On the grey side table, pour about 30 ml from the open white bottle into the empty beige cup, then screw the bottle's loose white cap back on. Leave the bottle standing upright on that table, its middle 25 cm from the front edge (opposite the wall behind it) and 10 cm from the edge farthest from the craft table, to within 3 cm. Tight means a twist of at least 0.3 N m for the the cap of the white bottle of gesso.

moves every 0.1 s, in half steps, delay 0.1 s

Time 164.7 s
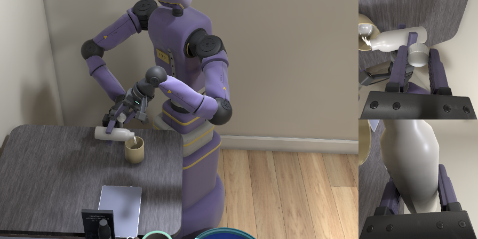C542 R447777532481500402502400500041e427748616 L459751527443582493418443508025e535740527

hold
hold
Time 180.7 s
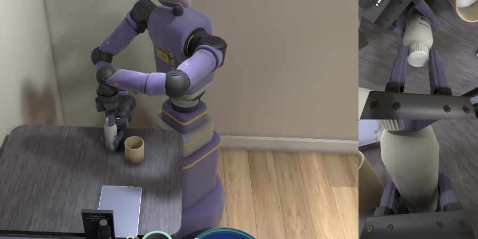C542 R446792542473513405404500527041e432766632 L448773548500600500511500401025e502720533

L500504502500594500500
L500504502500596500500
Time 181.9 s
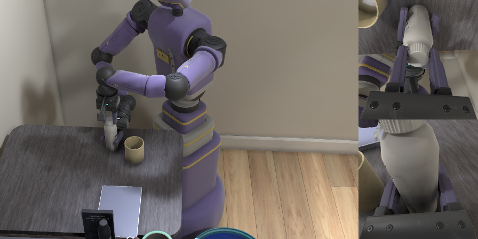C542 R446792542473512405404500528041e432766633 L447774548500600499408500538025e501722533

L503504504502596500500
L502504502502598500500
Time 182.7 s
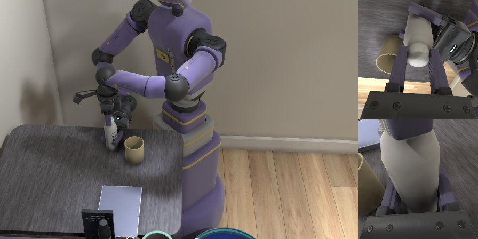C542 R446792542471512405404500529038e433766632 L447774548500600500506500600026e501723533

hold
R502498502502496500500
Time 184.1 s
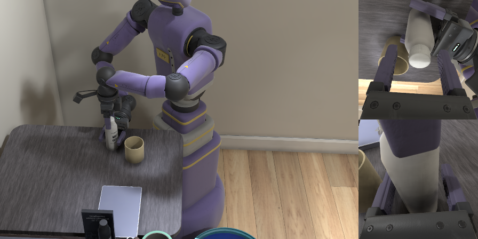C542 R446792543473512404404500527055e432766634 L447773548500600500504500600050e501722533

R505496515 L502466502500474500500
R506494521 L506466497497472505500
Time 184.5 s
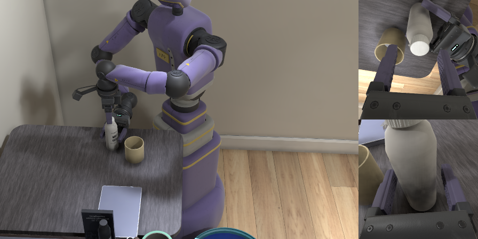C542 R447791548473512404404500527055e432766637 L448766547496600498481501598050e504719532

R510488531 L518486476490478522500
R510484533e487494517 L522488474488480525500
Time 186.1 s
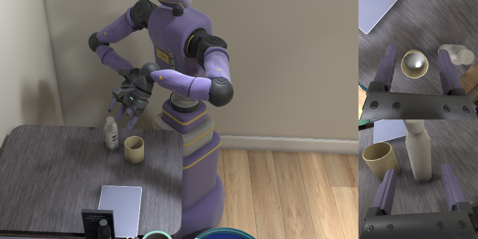C542 R453779566473512404404500527055e428762651 L460760530455582465441502580050e533720525

hold
hold
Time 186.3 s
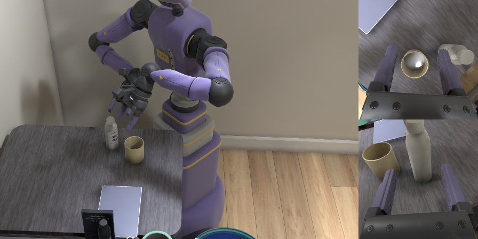C542 R453779566473512404404500527055e428762651 L460760530455582465441502580050e533720525

hold
hold
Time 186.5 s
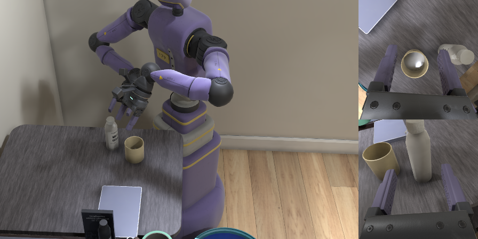C542 R453779566473512404404500527055e428762651 L460760530455582465441502580050e533720525

hold
hold
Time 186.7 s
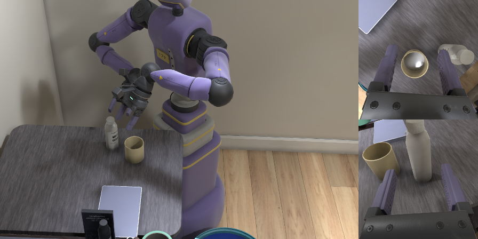C542 R453779566473512404404500527055e428762651 L460760530455582465441502580050e533720525

hold
hold
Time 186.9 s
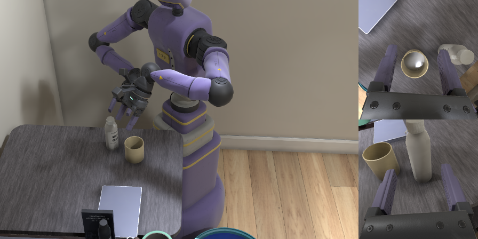C542 R453779566473512404404500527055e428762651 L460760530455582465441502580050e533720525

hold
hold
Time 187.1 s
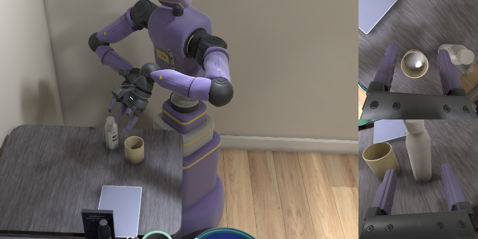C542 R453779566473512404404500527055e428762651 L460760530455582465441502580050e533720525

hold
hold
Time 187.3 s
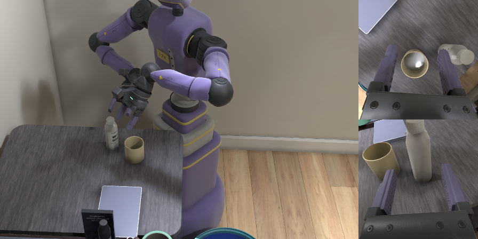C542 R453779566473512404404500527055e428762651 L460760530455582465441502580050e533720525

done
